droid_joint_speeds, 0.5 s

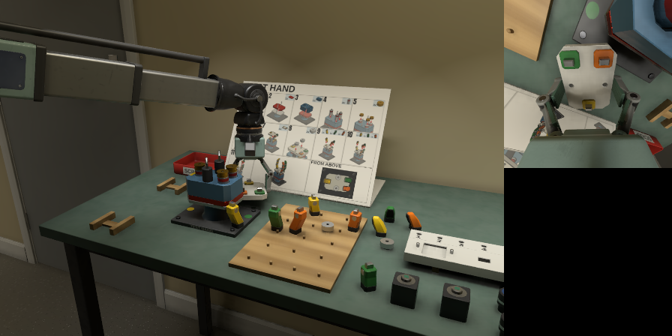R joints 29 77 151 159 -5 -82 120, 682 -370 37, -12 -4 -99, -53 85 2, 78. Torso joints 706. Base. Camera -176 -850 456, 82 45 -35, 47 -88 -2

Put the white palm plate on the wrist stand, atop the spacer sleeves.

[0.04, 0.26, -0.017, -0.018, 0.08, -0.18, -0.84, 0.29, 0.000, 0.000, 0.000, 0.000]
